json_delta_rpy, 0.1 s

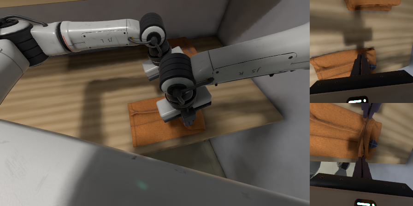R 355 -47 864, 15 -27 -95, 47 -82 31, 2. L 489 33 864, 15 -27 -95, 48 -82 31, 4. Base. Head 14 57. Camera 138 17 1287, 52 13 -84, 25 -97 0

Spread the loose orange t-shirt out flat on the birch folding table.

{"right": {"position": {"x": -0.3, "y": -5.7, "z": -0.1}, "rotation": {"roll": 0.1, "pitch": 0.1, "yaw": -1.3}, "grip": 0.00}, "left": {"position": {"x": 1.0, "y": -8.5, "z": -0.2}, "rotation": {"roll": 0.4, "pitch": -0.4, "yaw": -0.9}, "grip": 0.00}, "base": {"forward": 0.0, "left": 0.0, "turn_left": 1.1}}
